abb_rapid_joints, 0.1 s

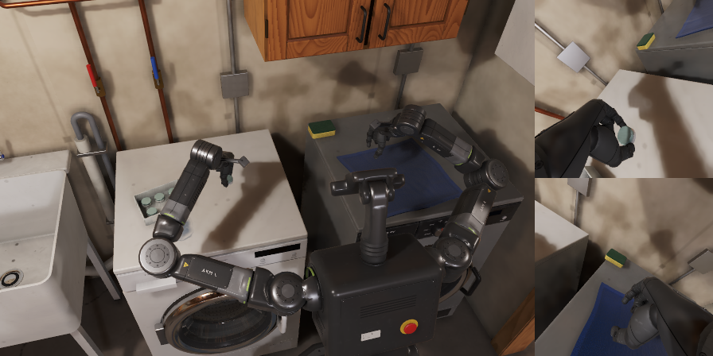R joints 116 50 -61 108 -102 96 -123, 549 -199 127, 0 14 -99, 100 0 0, 28, tips 15 17 124, 15 76 126, 6 44 74, -10 40 66, -21 39 60. L joints 129 66 -85 102 97 -76 13, 552 297 98, 0 -1 -100, -90 43 0, 15, tips 15 -26 124, 15 -69 125, 6 -44 64, -10 -41 57, -21 -40 52. Torso joints 105. Camera -442 386 1081, 69 -15 -70, -23 -97 -1
T_ROB_R: MoveAbsJ [115.7,50.1,-61.2,107.8,-101.7,95.7,-122.9], vmax, fine, tool0;
T_ROB_R: g_MoveTo 27.8;
T_ROB_R: Set_thumb [14.8,17.2,124.2];
T_ROB_R: Set_index [15.1,76.3,125.5];
T_ROB_R: Set_middle [6.4,43.6,74.2];
T_ROB_R: Set_ring [-9.8,40.1,66.0];
T_ROB_R: Set_little [-21.3,39.3,59.8];
T_ROB_L: MoveAbsJ [129.3,66.1,-84.7,101.5,96.6,-76.4,12.8], vmax, fine, tool0;
T_ROB_L: g_MoveTo 15.5;
T_ROB_L: Set_thumb [14.7,-25.9,124.1];
T_ROB_L: Set_index [14.7,-68.8,125.3];
T_ROB_L: Set_middle [6.4,-44.0,64.2];
T_ROB_L: Set_ring [-9.6,-41.1,56.9];
T_ROB_L: Set_little [-21.2,-39.9,51.8];
Set_torso [104.5];

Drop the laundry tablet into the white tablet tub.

T_ROB_R: g_MoveTo 28.0;
T_ROB_R: Set_thumb [14.7,17.3,124.2];
T_ROB_R: Set_index [15.1,76.1,125.5];
T_ROB_R: Set_middle [6.3,43.7,74.8];
T_ROB_R: Set_ring [-9.8,40.2,65.7];
T_ROB_R: Set_little [-21.4,38.5,59.5];
T_ROB_L: MoveAbsJ [128.5,70.2,-83.1,95.4,99.4,-78.8,1.8], vmax, fine, tool0;
T_ROB_L: g_MoveTo 0.6;
T_ROB_L: Set_thumb [15.9,-39.9,120.5];
T_ROB_L: Set_index [16.8,-54.3,121.6];
T_ROB_L: Set_middle [6.4,-45.0,62.7];
T_ROB_L: Set_ring [-10.2,-41.7,56.4];
T_ROB_L: Set_little [-21.0,-40.4,51.4];
